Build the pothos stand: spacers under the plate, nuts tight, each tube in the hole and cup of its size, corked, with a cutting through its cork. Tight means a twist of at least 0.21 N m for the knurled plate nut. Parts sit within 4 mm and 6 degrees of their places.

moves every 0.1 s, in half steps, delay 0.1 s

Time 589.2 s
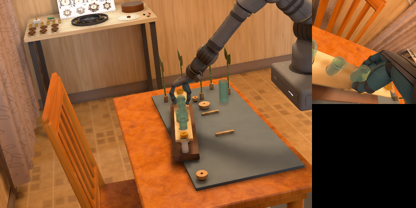C526 R504684627496600496410498543035t513514604i518562606m503562605e585583613

hold
hold
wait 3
R498494502
R498488502502500498500
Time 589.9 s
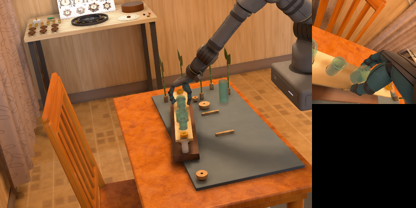C526 R504684627496600496410498543048t512509604i518569606m503569605e585583613

R498476502
R499466504503500495500
R498460502503500495500
R498460502505500495500
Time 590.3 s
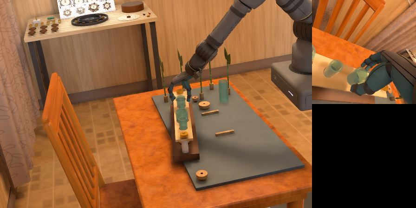C526 R504680628497600497410499543048t512509604i518569606m503569605e586580616

R498468500
R498476500504500497500
hold
hold
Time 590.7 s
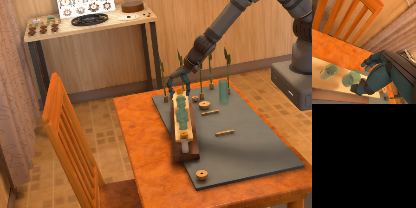C526 R504675628499600500410500543048t512509604i518569606m503569605e588577621

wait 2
R505500505500504500500
R512500510500508500500m500501500
R524500519500516500500
R534498526500524500500t500498500i499502500m500501500e519492484
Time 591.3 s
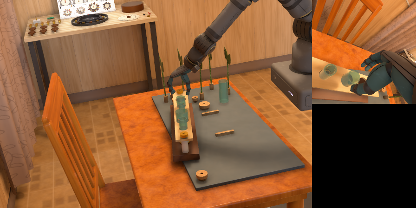C526 R504675628500600500410500545048t512509604i518569606m503570605e589577621

R544496536500532500500e523488483
R553496538500536500500t500498500m500502500e527486484
R558498543500540500500e526486488
R558502545500540498500t500499500i500501500e523488491
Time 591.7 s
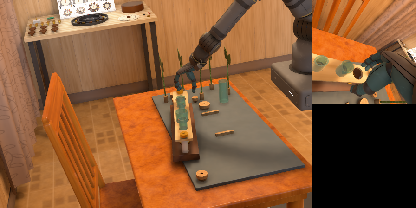C526 R511674633499600500419500559051t512508604i517571606m503571605e592575618

R558504545500540498500t500499500e520490496
R559504547500536500500
R559504551502532500500
R560502553502528500500
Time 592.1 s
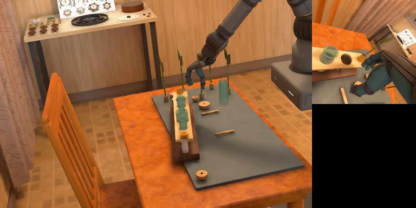C526 R522675641500600499435500576053t512507604i517572606m503572605e596573617

R558502555500526498500
R556504556500524498500
R557504558500522500500
R559506557500522500500
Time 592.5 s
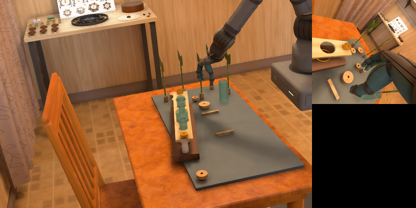C526 R532675650500600500449500586053t512507604i517572606m503572605e600570619

R559504559500520500500
R558502562500516498500e515492511
R551502561502510498500e512492508
R546506556502506500500
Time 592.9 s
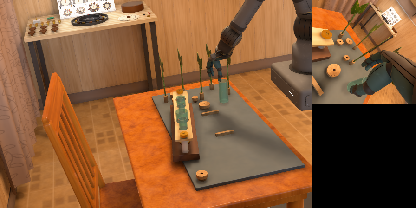C526 R542676661499600499459500591053t512507604i517572606m503572605e602568622

R536516544
R527524533500502500500
R514530520
R507528513
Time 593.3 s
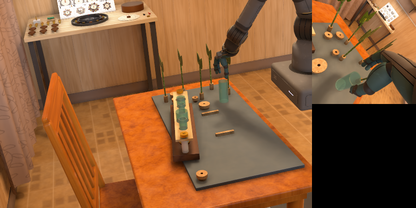C526 R549678669499600500462500592053t512507604i517572606m503572605e602569621

R501522506
R501514504
R498508502
hold
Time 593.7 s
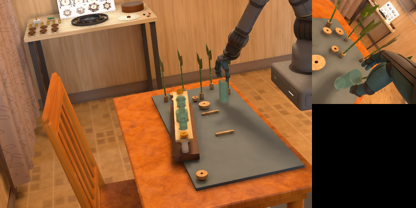C526 R550682670500600500462500592053t512507604i517572606m503572605e597572617

hold
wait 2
R500502500
R500506500
R498514500
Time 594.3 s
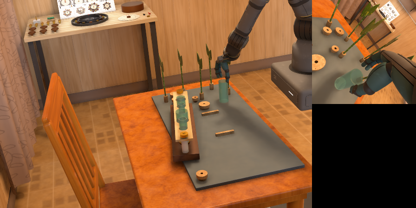C526 R550683670500600500462500592053t512507604i517572606m503572605e597573616

R498520502
R496524503
R496524503t500502500m500499500
R498524500t500503500
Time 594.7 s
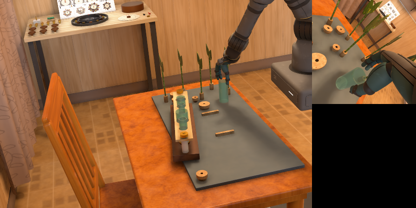C526 R550686671500600500462500592053t512507604i517572606m503572605e594576613

R500522500t501508500i500498500m501497500
R500516500t500501500m500499500
R500510500t500503500i500499500m500498500
Rt500497500m500500499
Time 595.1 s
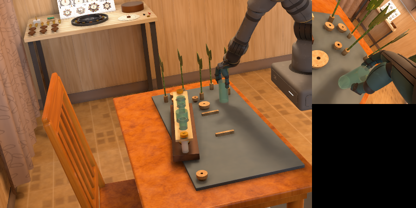C526 R550690671500600500462500592046t513511604i517571606m503570605e590581608

Rm500501500
Rm500501500
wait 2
Rt500505500i500497499m500495500
hold
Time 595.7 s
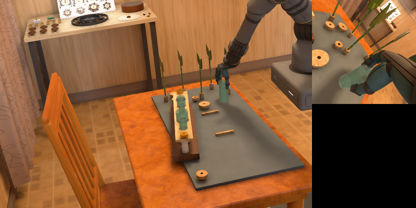C526 R550690670500600500462500592049t513509604i517570606m503570605e590582607

Rt500505500i500496500m500495500
Rt500504500i500495500m500495500
Rt500504500m500495500
Rt500504500i500495500m500495500
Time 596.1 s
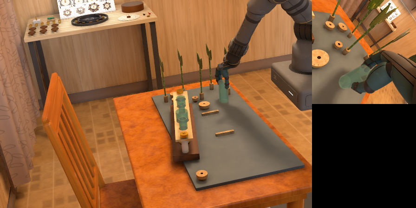C526 R550690670500600500462500592038t513514605i517566605m503564605e590582607

Rt500499500i500495500m500495500
Rt500501500i501500500m500499500
Rt500507499i500498499m500499499
Rt501513498i500496499m500499499
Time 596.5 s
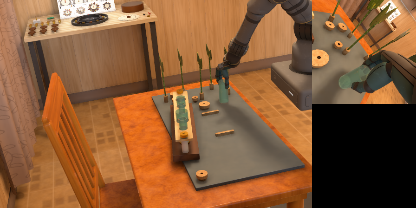C526 R550690670500600500462500592035t513514605i517562605m503560606e590582607

Rt501514498i500493499m500497499
Rt500512498m500496499
Rt500512498i500491499m500494499
hold
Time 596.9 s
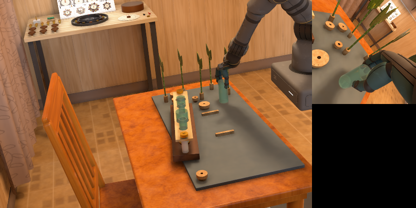C526 R550690670500600500462500592032t513517605i518563605m503561605e590582607

hold
hold
R500496500
R500490500
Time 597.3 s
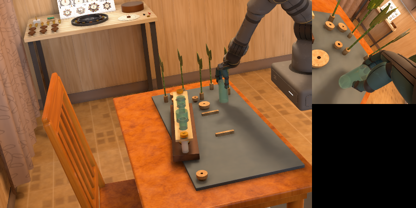C526 R550690670500600500462500592032t513517605i518562605m503561605e590582607

R498482502
R498478502
R498474502
R500474500
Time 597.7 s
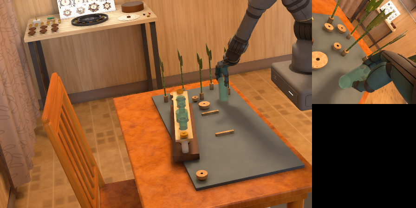C526 R550688671500600500462500592032t513517605i518562605m503561605e592579610

R500478500
R500486502
R498492502
hold
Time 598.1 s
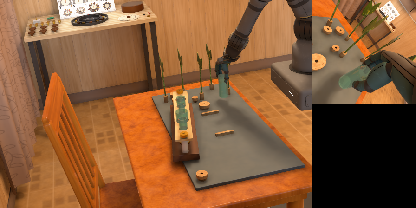C526 R550684671500600500462500592032t513517605i518562605m503561605e595574615

hold
hold
R500496498t502513497i499492498
R497492496
R494484491
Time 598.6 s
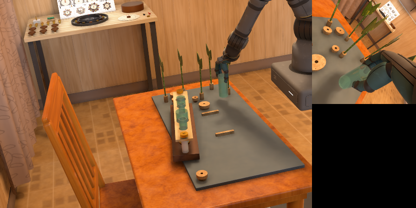C526 R550684671500600500462500592032t513517605i518562605m503561605e596573616

R491476486
R487468478500498500500
R482462473
R471460467500494500500
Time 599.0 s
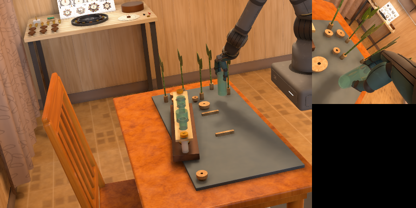C526 R549680668500600500462500592032t514517604i517562605m503560605e600570620

R461460461500492500500
R452462455500486500500t500513498m501496499
R443464450500484500500
R437466450500480500500
